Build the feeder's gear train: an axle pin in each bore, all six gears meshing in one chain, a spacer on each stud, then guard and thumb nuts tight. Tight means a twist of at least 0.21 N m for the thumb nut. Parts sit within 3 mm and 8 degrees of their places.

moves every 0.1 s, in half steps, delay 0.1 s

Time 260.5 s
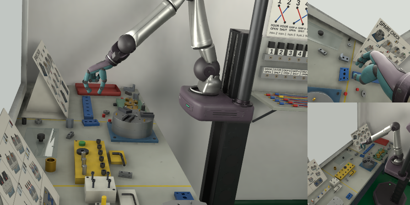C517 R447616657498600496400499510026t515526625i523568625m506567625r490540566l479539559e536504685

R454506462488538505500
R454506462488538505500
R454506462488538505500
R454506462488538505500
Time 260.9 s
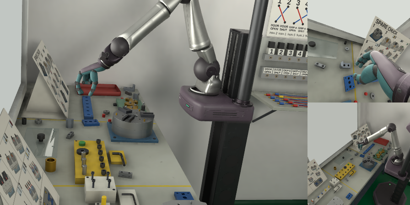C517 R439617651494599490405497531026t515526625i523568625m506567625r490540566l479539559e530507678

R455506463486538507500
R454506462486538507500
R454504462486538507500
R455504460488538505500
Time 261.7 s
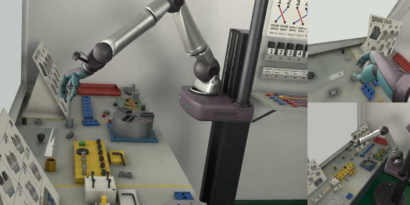C517 R423620638482596481426499568026t515526625i523568625m506567625r490540566l479539559e518517666

R434518495494540508500
R430520500495540509500
R430520500495540509500
R428522500494538511500
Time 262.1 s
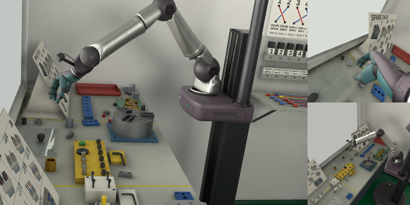C517 R411623636474595483443499582026t515526625i523568625m506567625r490540566l479539559e510525660

R426522501494538511500
R428522500494538511500
R429526501495538509500
R434536505496532507500
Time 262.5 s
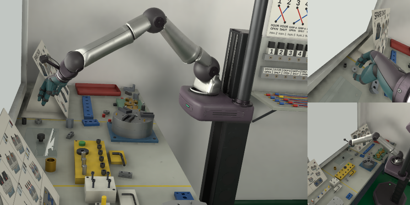C517 R397627636464593487465499594026t515526625i523568625m506567625r490540566l479539559e500541653

R440548507498524506500
R451554512499514504500
R464552512
R475542511499502502500
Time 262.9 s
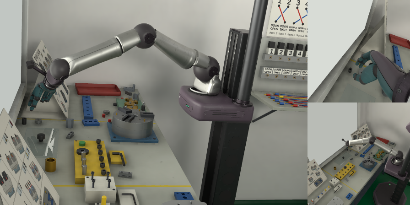C517 R389634637461592490475500597026t515526625i523568625m506567625r490540566l479539559e494553651

R485532509
R492518506
hold
hold
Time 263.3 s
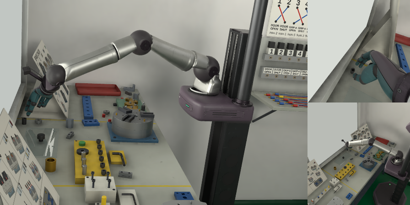C517 R386639638461592490475500597026t515526625i523568625m506567625r490540566l479539559e491560651

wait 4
R503498503
hold
R502496504
hold
R502498504
hold
hold
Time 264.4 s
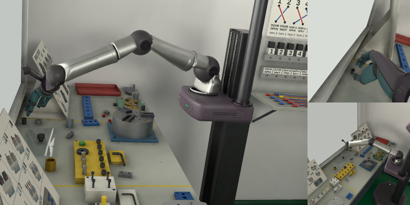C517 R386639638461592490475500597026t515526625i523568625m506567625r490540566l479539559e491560651

R500502503
R497506503
R495514503
R493520505
R492524504
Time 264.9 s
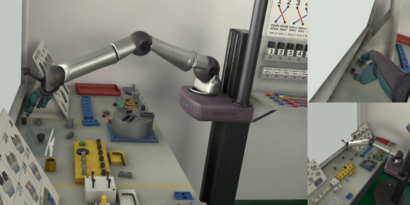C517 R386640638461592490475500597026t515526625i523568625m506567625r490540566l479539559e491561651

R492526504
R490526502
R492526501
R492522501
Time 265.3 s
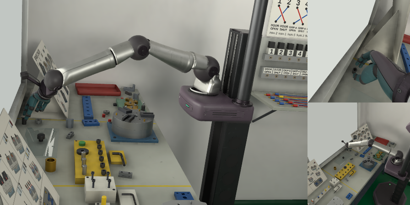C517 R384645639461592490475500597026t515526625i523568625m506567625r490540566l479539559e489567651

R494520501
R496512502
hold
hold
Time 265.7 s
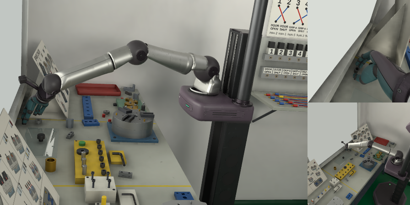C517 R383648638461592490475500597026t515526625i523568625m506567625r490540566l479539559e488570651

Rt500504500i500497500m500497500
Rt501505499i500499500m500499500
Rt500503500i500498500m500498500
Rt500503499
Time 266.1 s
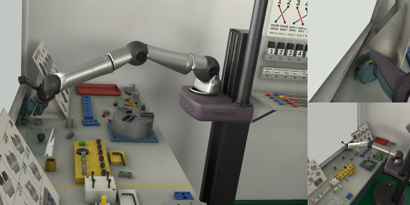C517 R382649638461591490475500597022t515529625i523566625m506565625r490540566l479539559e488571651

Rt500501500i500498500m500498500
Rt500504500i500496500m500496500
Ri500496500m500496500
Rt500504500i500496500m500496500
Rt500504500i500495500m500495500
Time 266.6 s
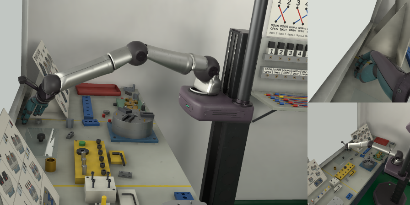C517 R382649638461592490475500597014t515533624i523562625m506562625r490540566l479539559e488571651

Rt500499500i500497500m501500500
Rt500504498i500499499m500499499
Rt501509497i499498499m500498498r500500498l500501498
Rt501513496i499497498m500495498r500500497l501500497
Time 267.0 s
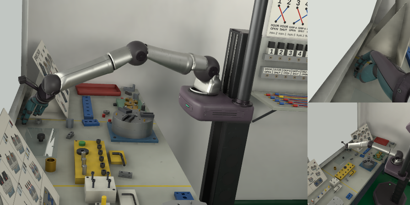C517 R382649638461592490475500597013t515533624i524561625m506561625r490540566l479539559e488571651

R502498501t501511497i499495498
Rr500500497l501500497
Rr500500497
Rl500500498
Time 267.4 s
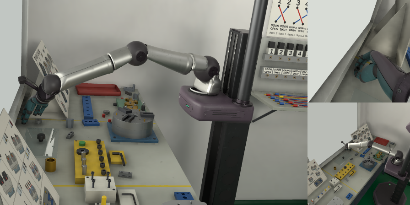C517 R382649638461591490475500597011t515535624i523561625m507561625r490540562l480539556e488571651

Rr500500497l500500498
hold
hold
R505492504r499501498l500501498
R506482502
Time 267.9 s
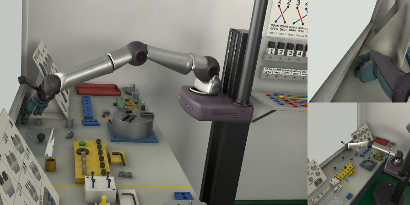C517 R382649638461592490475500597011t515535624i523561625m507560625r491540559l479539553e488571651

R510470503e502474507
R514460501m499495498r500501499l500501499
R523450501
R528442500
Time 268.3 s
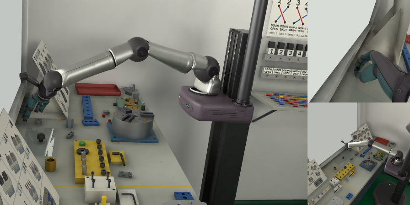C517 R384644638461591490475500597011t515535624i523561625m506560625r490541557l479541551e489567651

R537432499r500501499l500501499
R545424499500498500500
R562424500501490498500
R580430501501480496500
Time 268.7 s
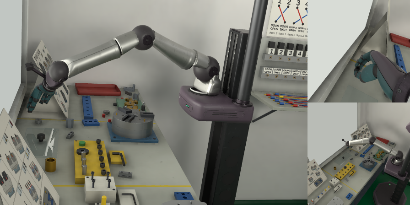C517 R389634638461591490474500597011t515535624i523561625m506560625r490542556l478542551e493555651

R594442505501472496500e566378526
R601450506502466494500e571382533
R606458504502462494500e574392536
R607460505502460494500e577402538
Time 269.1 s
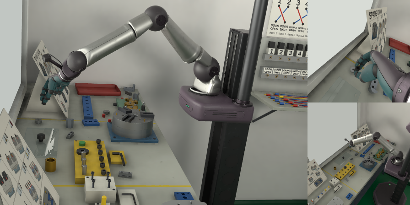C517 R406623638465592484457499590011t515535624i523561625m506560625r490542556l478542550e506531656

R606464513502460494500e578410544
R602466524502460494500
R595474545504462495500
R587482564504466495500
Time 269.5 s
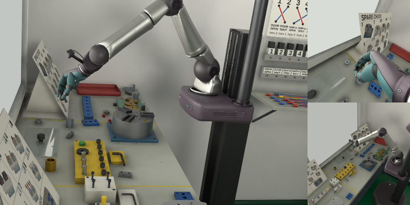C517 R421619639471593479440500580011t515535624i523561625m506560625r490542556l478542550e516520661

R584488577503468497500
R582490583503468497500
R580492585503468497500
R580492585503468497500
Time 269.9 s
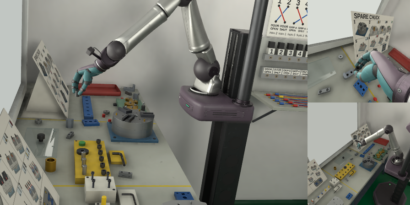C517 R434617651477594476426499568011t515535624i523561625m506560625r490542556l478542550e528510669

R580492585501470496500
R580494585501470496500
R575496588501472498500
R568500593501474498500
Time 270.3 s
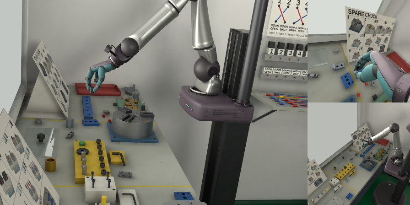C517 R447616664483595474416500554011t515535624i523561625m506560625r490542556l478542550e539504677

R563502596501476498500
R562504598501478498500e542490509
R562504598501480498500e534492502
R560504597501480498500
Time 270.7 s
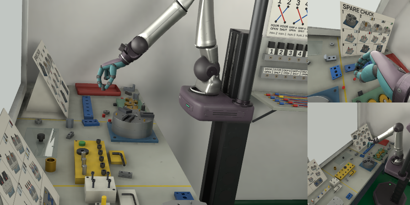C517 R458616680487595472409500542010t515535624i523561625m506560625r490542556l478542550e548501682

R559504598503480500500
R559504601503480500500
R559504601501480498500
R561504599501480498500
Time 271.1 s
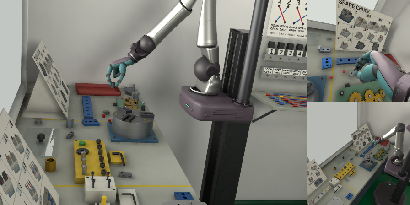C517 R467616695490596472405500532010t515535624i523561625m506560625r490542556l478542550e551500683

R559504598501480498500
R559506598501480498500
R556504598501480498500
R556504598501480498500
